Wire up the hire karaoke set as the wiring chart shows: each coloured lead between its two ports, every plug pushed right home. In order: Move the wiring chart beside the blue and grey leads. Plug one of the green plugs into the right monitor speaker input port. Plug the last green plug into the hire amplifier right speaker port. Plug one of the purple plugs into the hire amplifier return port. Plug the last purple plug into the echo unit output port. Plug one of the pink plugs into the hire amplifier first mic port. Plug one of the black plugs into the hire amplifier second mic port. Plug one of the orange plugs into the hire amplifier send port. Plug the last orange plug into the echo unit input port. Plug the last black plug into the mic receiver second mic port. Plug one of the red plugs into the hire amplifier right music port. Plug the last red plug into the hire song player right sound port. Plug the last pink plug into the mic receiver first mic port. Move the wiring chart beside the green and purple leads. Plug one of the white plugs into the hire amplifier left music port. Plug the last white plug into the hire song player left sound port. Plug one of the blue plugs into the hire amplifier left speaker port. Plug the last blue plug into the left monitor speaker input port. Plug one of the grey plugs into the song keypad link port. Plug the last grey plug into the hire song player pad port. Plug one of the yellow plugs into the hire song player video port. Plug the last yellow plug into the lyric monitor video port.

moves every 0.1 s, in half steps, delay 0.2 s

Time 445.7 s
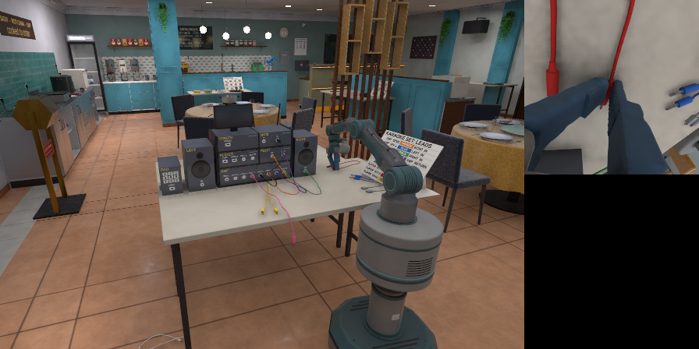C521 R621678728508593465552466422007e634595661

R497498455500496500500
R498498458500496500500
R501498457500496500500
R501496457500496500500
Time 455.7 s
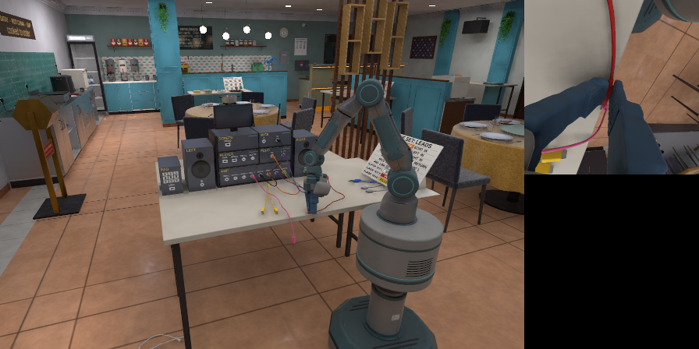C521 R559678583497596472534475410007e611538583

R501500498514504521500
R501500498511502518500
R499502497510500516500
R499502497508500513500
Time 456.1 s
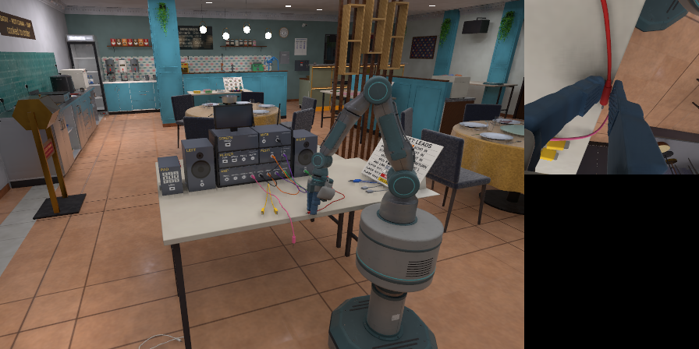C521 R559679583484598485534491406012e617535578

R501502498506500508500
R502500501
hold
hold
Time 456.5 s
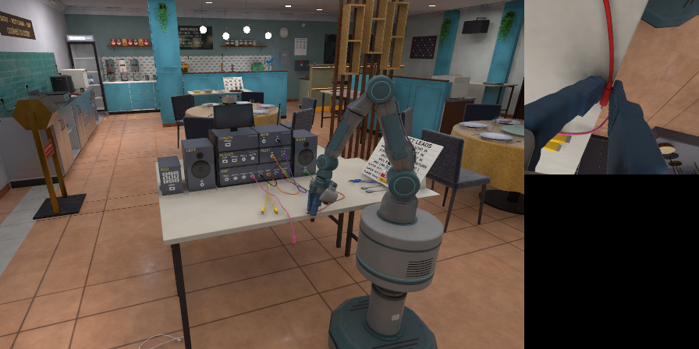C521 R558680583476597490535498406012e619535576

hold
R503498499499500502494
R503498499499500502494
R503498499500500500494
hold
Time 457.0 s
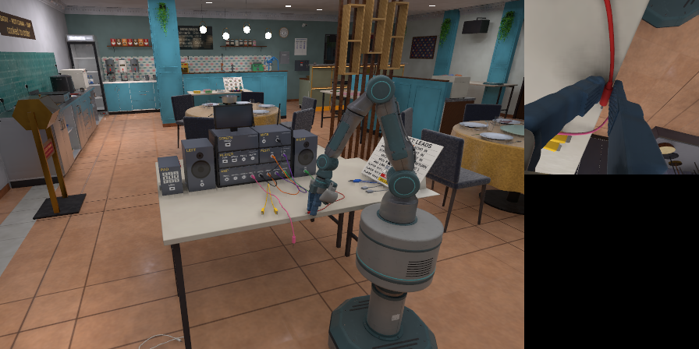C521 R558680583476597489535498406011e619535577

hold
hold
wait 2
R503480499
R504462501
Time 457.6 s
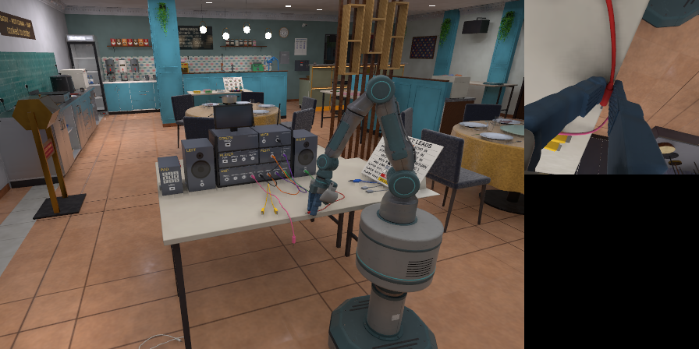C521 R558680583476597489535498406010e619535577

R508448514500502500500
R509444527
R510444538499502497500
R511448542499502497500
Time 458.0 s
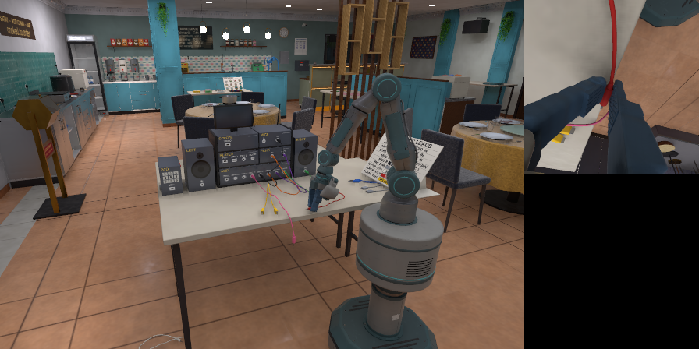C521 R559673584476596489534498406010e625532575

R511450546499502497500
R515450549499502497500
R515450549499504497500
R515450549
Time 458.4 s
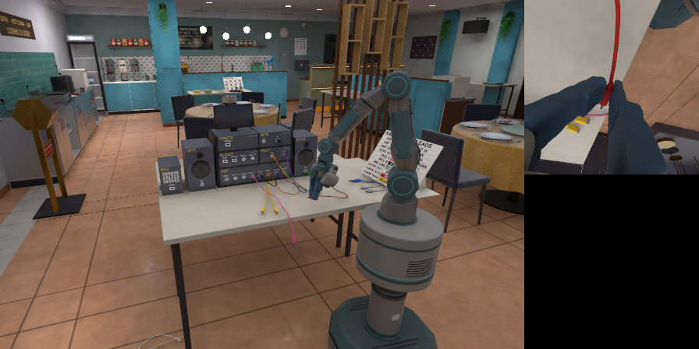C521 R561662593477597488533496406010e635530574

R518448548501504498500
R521444546501508498500
R522444546502510499500
R522446548502510501500
